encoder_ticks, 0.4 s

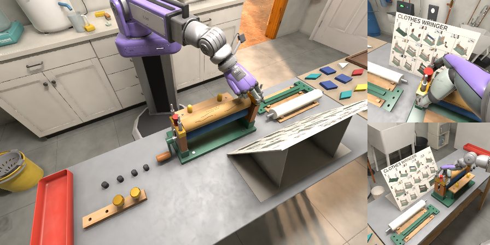R joints -38 87 45 17 -44 17, 523 470 177, -19 43 -88, 92 39 0, 79, tips 14 2 123, 24 95 122, 6 95 123, -8 28 64, -17 31 57. Torso joints 654. Base. Camera 991 240 586, -65 -4 -76, 2 100 -7
1612,3040,45,2243,1543,2245,79,14,2,123,24,95,122,6,95,123,-8,28,64,-17,31,57,654,0,0,2048

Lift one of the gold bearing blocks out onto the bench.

1612,3050,45,2240,1533,2249,64,17,33,119,23,80,124,6,79,122,-8,29,63,-17,31,57,654,0,0,2048
